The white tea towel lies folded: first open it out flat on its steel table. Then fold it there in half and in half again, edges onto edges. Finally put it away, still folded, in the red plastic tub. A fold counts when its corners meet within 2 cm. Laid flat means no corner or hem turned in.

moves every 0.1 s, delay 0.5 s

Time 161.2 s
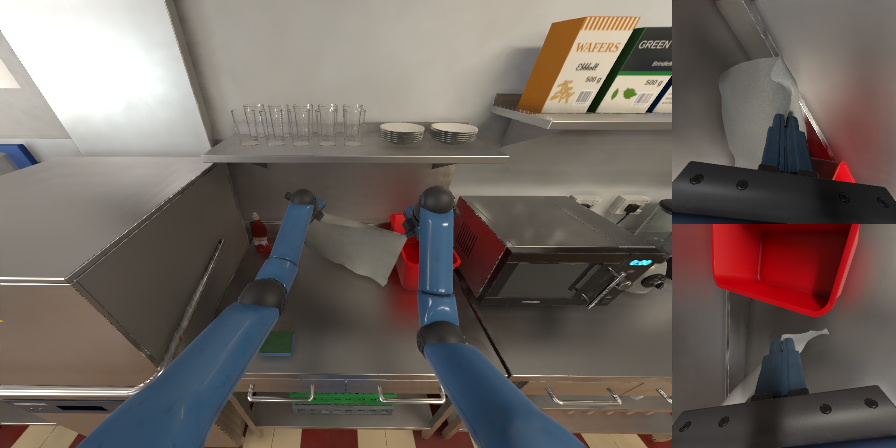C535 R560616400503585553534549420002e556624314 L479626444510569571565441548002e459603326

hold
hold
hold
hold
hold
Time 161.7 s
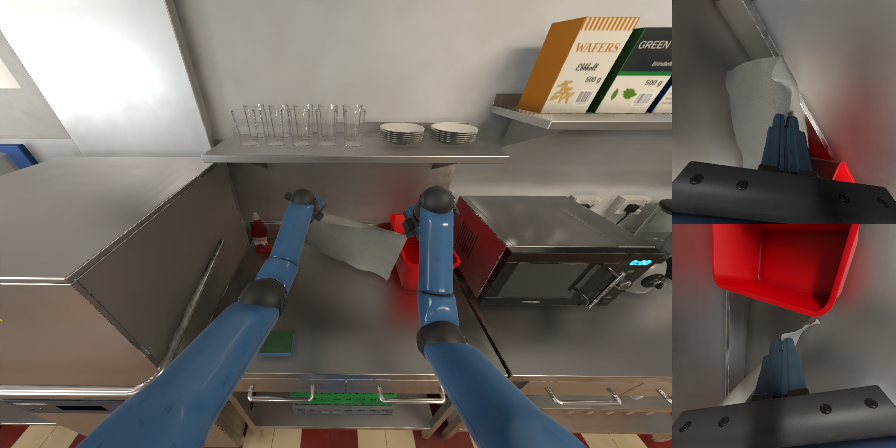C535 R560616400503584553534550420002e556624314 L479626444510569571565441548002e459603326

hold
hold
hold
hold
hold
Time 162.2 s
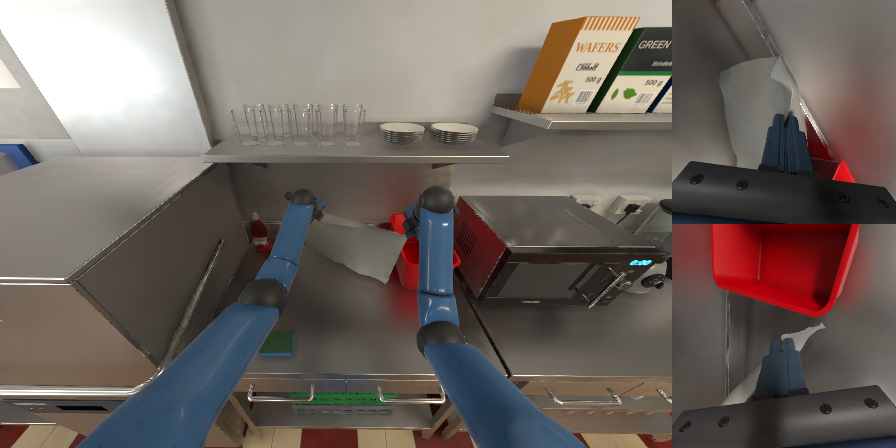C535 R560616400503585553534550420002e556624314 L479626444510569571565441548002e459603326

hold
hold
hold
hold
hold
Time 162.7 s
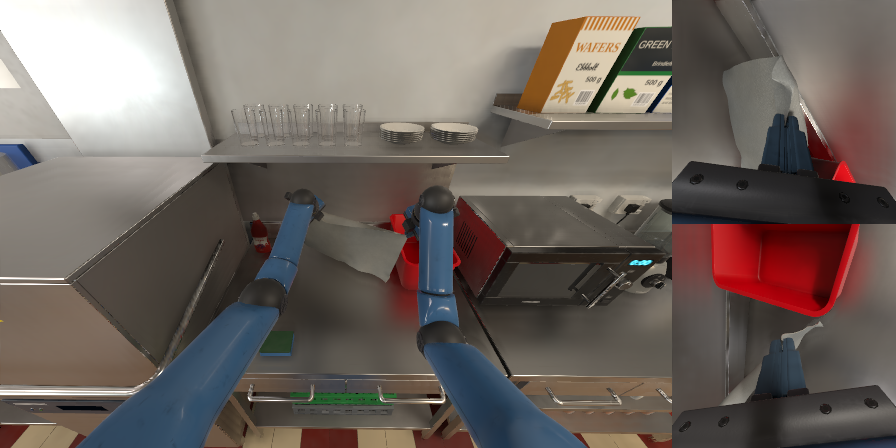C535 R560616400503585553534549420002e556624314 L479626444510569571565441548002e459603326

hold
hold
hold
hold
hold
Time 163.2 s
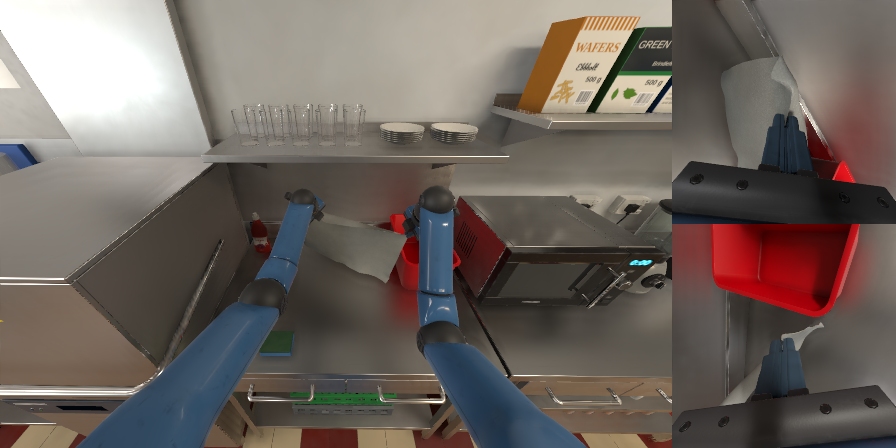C535 R560616400503585553534549420002e556624314 L479626444510569571565441548002e459603326

R498501499 L495513492497499500500
R496502498 L492526484495498499500
R495503497 L490531481494498499500
R495505494 L489530479493498500500
R494512487499500501500 L489529476491499501500
